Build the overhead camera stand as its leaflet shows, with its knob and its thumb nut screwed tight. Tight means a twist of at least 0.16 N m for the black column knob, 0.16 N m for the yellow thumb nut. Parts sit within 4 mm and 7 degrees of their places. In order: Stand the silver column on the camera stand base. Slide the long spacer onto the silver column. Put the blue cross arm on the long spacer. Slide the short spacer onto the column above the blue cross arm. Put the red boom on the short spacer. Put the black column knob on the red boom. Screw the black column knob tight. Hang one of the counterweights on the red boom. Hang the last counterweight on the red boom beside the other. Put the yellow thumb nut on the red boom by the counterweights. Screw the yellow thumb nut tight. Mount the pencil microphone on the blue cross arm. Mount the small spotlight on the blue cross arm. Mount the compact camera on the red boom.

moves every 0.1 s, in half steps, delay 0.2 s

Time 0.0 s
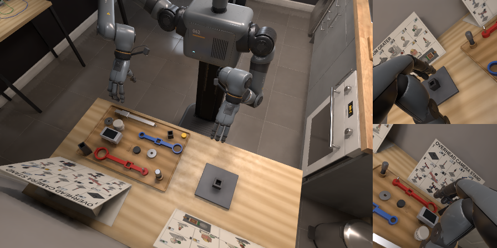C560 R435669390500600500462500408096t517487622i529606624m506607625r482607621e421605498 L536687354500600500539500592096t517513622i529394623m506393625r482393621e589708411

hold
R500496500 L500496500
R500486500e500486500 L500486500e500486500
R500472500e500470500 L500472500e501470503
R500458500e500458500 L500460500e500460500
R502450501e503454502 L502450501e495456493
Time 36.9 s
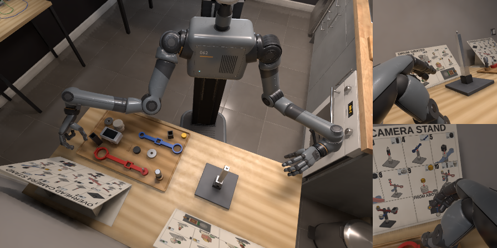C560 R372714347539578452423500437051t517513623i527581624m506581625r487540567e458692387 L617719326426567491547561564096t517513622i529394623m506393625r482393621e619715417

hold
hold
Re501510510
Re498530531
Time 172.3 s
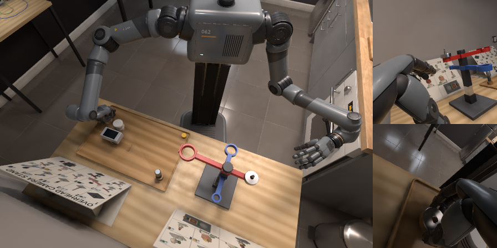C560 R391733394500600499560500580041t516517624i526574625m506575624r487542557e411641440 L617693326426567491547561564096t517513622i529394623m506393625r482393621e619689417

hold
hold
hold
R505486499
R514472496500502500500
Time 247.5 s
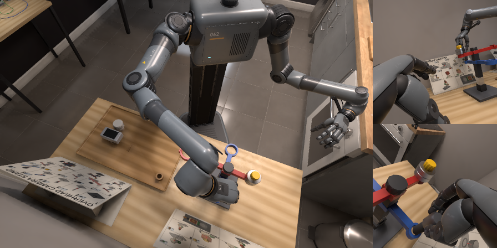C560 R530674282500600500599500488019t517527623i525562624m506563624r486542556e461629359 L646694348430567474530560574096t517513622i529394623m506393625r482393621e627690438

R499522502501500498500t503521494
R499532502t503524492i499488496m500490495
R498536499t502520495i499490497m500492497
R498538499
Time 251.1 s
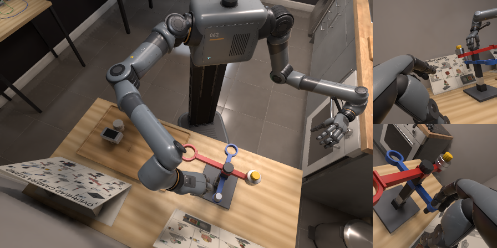C560 R499676292500600499600500499069t516504624i527589625m506589625r487540566e442628370 L646694348430567474530560574096t517513622i529394623m506393625r482393621e627691438

R415522559502490501500
R417524560503490499500
R417528563503490499500
R418528566502492501500
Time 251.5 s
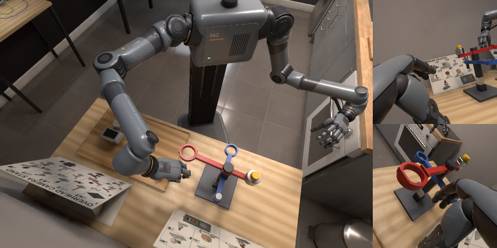C560 R482680303500600500600500505075t516501624i528592625m506592624r487540566e430626382 L646694348430567474530561574096t517513622i529394623m506393625r482393621e627690438

R421526565500492500500
R422526563500490500500e473464554
R422530563502490501500
R424534564502490501500
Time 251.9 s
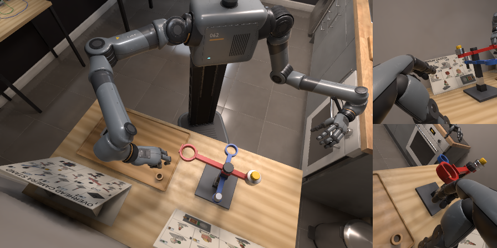C560 R465686317500600499599500512075t516501624i528592625m506592624r487540566e422620395 L646693348430567474530561574096t517513622i529394623m506393625r482393621e627690438

R424534567503490499500
R426530568503490499500
R427532571500490500500
R426534573500490500500
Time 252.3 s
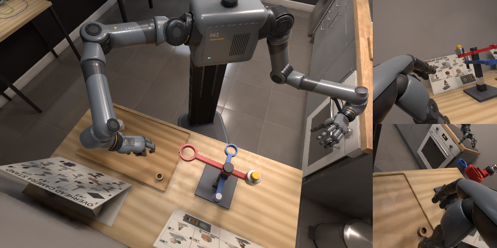C560 R446694334500600500598500520075t516501624i528592625m506592624r487540566e419613404 L646694348430567474530561574096t517513622i529394623m506393625r482393621e627690438

R430532573502490501500
R433530572502492501500
R434532575502492501500
R435532576502490501500
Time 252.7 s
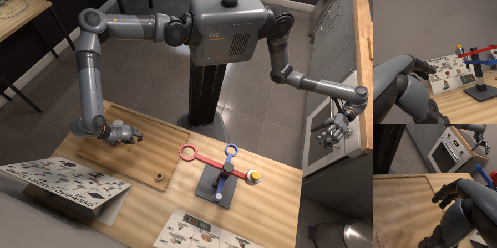C560 R430701349500600500596500527075t516501624i528592625m506592624r487540566e419606411 L646694348430567474530561574096t517513622i529394623m506393625r482393621e627690438

R439534578500490500500
R442534580500490500500
R448534583502490501500
R452532583502490501500
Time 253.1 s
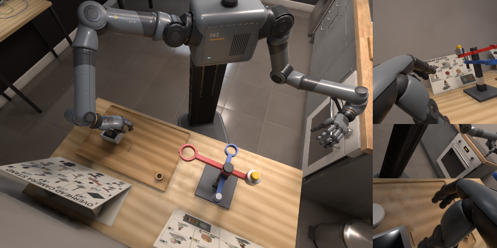C560 R417709367500600499594500534075t516501624i528592625m506592624r487540566e420602414 L646694348430567474530561574096t517513622i529394623m506393625r482393621e627690438

R461530572500492500500
R471528557500494500500
R482524538
R492520518
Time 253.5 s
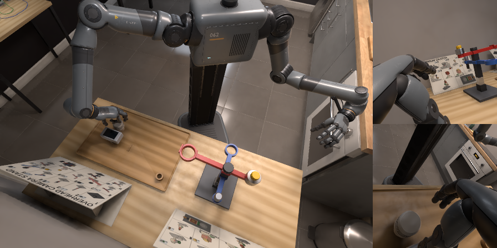C560 R410715380501600499592500539075t516501624i528592625m506592624r487540566e420601415 L646694348430567474530561574096t517513622i529394623m506393625r482393621e627690438

R499514506
R500508500
R500504500
hold
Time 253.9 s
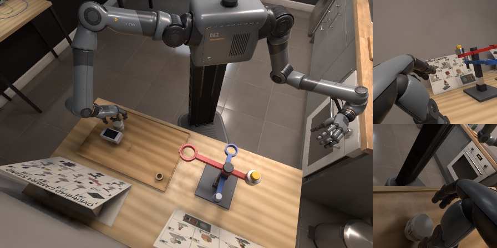C560 R409718382500600500592500539075t516501624i528592625m506592624r487540566e419603415 L646694348430567474530560574096t517513622i529394623m506393625r482393621e627690438

hold
hold
R500508500
R501518498
R500534500
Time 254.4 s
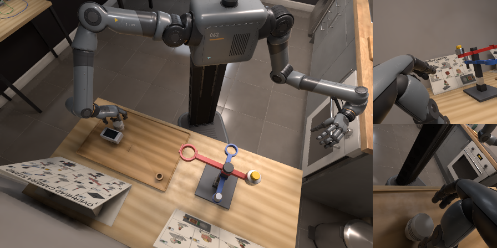C560 R409719383500600500592500539075t516501624i528592625m506592624r487540566e419604415 L646694348430567474530561574096t517513622i529394623m506393625r482393621e627690438

R499544502
R502544501
R500534500
R500522500499500502500
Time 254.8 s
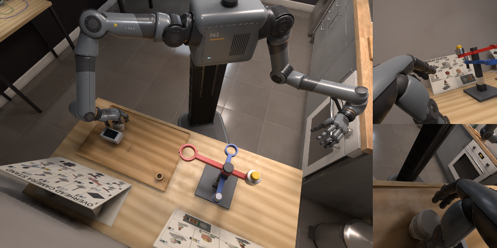C560 R409728383501600500592499539075t516501624i528592625m506592624r487540566e417611414 L646694348430567474530560574096t517513622i529394623m506393625r482393621e627690438

R500512500
hold
hold
Rt501503500i500498500m500497500
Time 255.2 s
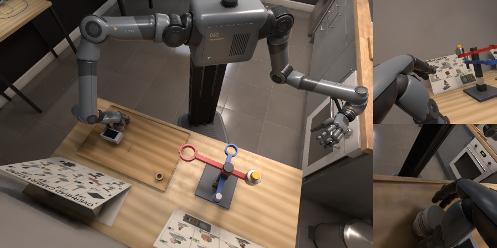C560 R409730383500600500592500539075t516501624i528592625m506592624r487540566e417613413 L646694348430567474530561574096t517513622i529394623m506393625r482393621e627690438

Rt501505500i500496500m500495500
Ri500496500m500495500
Rt500505500i500496500m500495500
Rt500505500i500496500m500495500
Rt500505500i500495500m500495500
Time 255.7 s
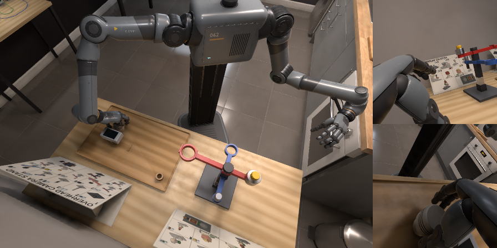C560 R409730383500600500592500539065t517506624i527588625m506587625r487540566e417613413 L646694348430567474530561574096t517513622i529394623m506393625r482393621e627690438

Rt500504500i500495500m500495500
Rt500504500i500495500m500495500
Rt500504500i500495500m500495500
Rt500504500i500495500m500495500
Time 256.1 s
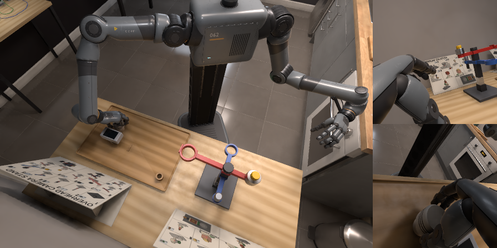C560 R409730383500600500592500539053t517511624i527582625m506580625r487540566e417613413 L646694348430567474530560574096t517513622i529394623m506393625r482393621e627690438

Rt500499500i500495500m500499500
Rt499500500i500499500
Rt500511499i500496499m500495499r500500499
Rt501523496i499491498m500490497r500500497
Rt503531494i499487498m500486496
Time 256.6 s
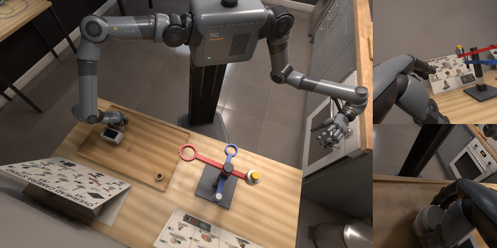C560 R409730383500600500592500539049t517512624i526578625m506578625r487540566e417613413 L646694348430567474530561574096t517513622i529394623m506393625r482393621e627690438

Rt503529494i499487498r500500497
Rt503530494i499485498m500484496r500500497
R503496499r500500497
Rr500500497
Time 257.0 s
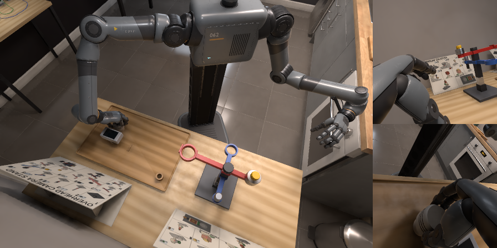C560 R409730383500600500592500539046t517515624i526577625m506577624r487540562e417613413 L646694348430567474530560574096t517513622i529394623m506393625r482393621e627690438

R500492500
R500488500t503530493r500501497
R500474500
R500462500
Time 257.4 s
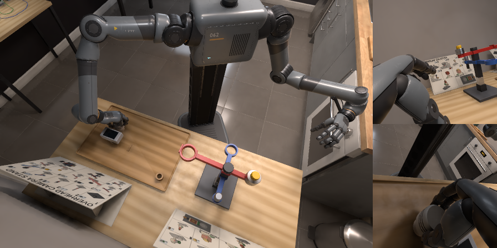C560 R409729382500600500592500539046t517514624i526577625m506577625r487540559e417612414 L646694348430567474530560574096t517513622i529394623m506393625r482393621e627690438

R500464500i499485497r500501499
R502474501
R502486501
hold
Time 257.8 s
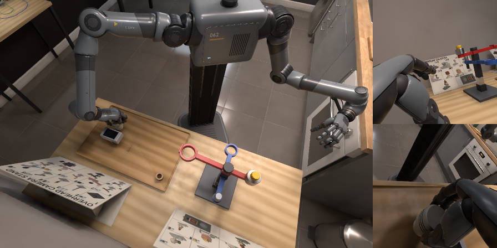C560 R409723382500600499592501539046t517514624i526577625m506577625r487542557e418606414 L646694348430567474530561574096t517513622i529394623m506393625r482393621e627690438

hold
R509494496500498500500
R524486491500496500500
R545476482502494501500
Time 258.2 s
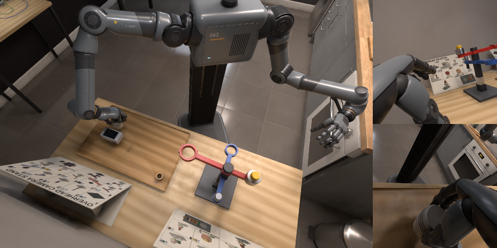C560 R410721382500600499592500540046t517514624i526577625m506577625r487542557e419605414 L646694348430567474530560574096t517513622i529394623m506393625r482393621e627690438

R565466475502492501500
R581460468500492500500
R589456466500492500500
R591456467501490498500
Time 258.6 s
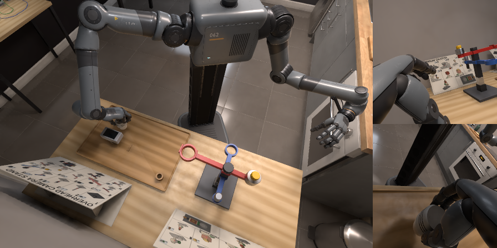C560 R423715377499600500590501544046t517514624i526577625m506577625r487542557e420599415 L646694348430567474530560574096t517513622i529394623m506393625r482393621e627690438

R592458465501490498500
R591460467500490500500
R593460466500490500500
R593462466501490498500
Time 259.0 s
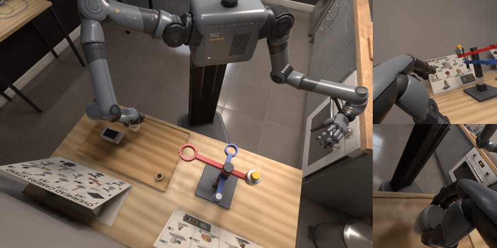C560 R441707371499600500586500550046t517514624i526577625m506577625r487542557e422595415 L646694348430567474530560574096t517513622i529394623m506393625r482393621e627690438

R594462464501490498500
R594464462500490500500
R596468461500490500500
R597468464501490498500
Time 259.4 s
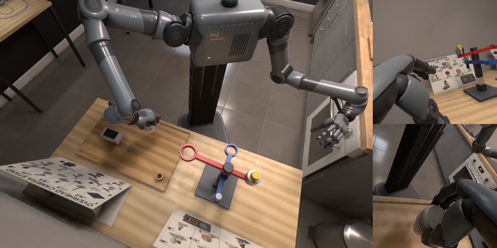C560 R461698363499600501582500557046t517514624i526577625m506577625r487542557e420601412 L646694348430567474530560574096t517513622i529394623m506393625r482393621e627690438

R596466465499490497500e498562455
R596468465498490499500t504530493r500501499
R594468464500490500500
R594468462501490498500
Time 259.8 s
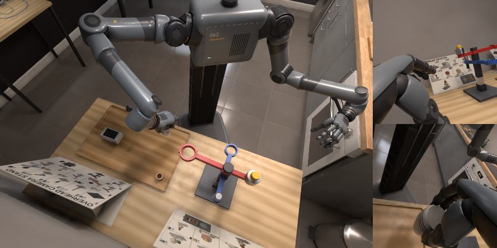C560 R482691355499600501577500563046t517514624i526577625m506577625r487542557e420615403 L646693348430567474530560574096t517513622i529394623m506393625r482393621e627690438

R595468460500490500500
R595472460500490500500
R595472463500490500500e557542422
R597472464498490499500e565528424
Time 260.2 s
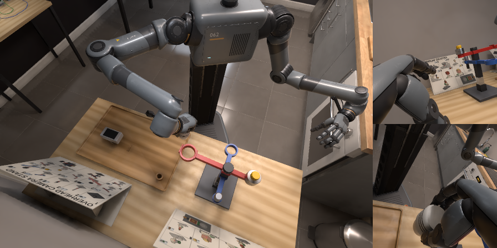C560 R503685347498600502572500569046t517514624i526577625m506577625r486543556e428630386 L646694348430567474530560574096t517513622i529394623m506393625r482393621e627690438

R600472463498490499500e573522426
R600474463500490500500
R597476464500490500500
R594480464498490499500
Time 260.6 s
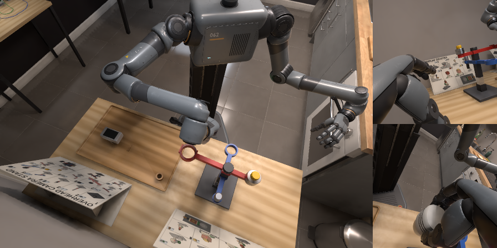C560 R525679339498600502567500575046t517514624i526577625m506577625r486543556e445636369 L646694348430567474530560574096t517513622i529394623m506393625r482393621e627690438

R586486467498492499500
R568496474498494499500
R547504483498496499500
R523512492
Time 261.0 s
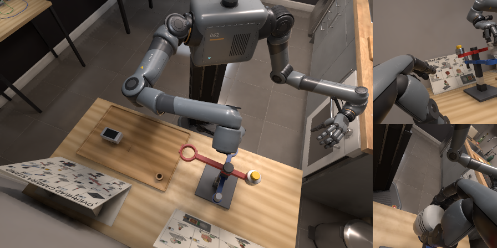C560 R544675331498600502561500579046t517514624i526577625m506577625r486543556e464637359 L646694348430567474530560574096t517513622i529394623m506393625r482393621e627690438

R506516497
R500516500501500498500
R497510501
hold
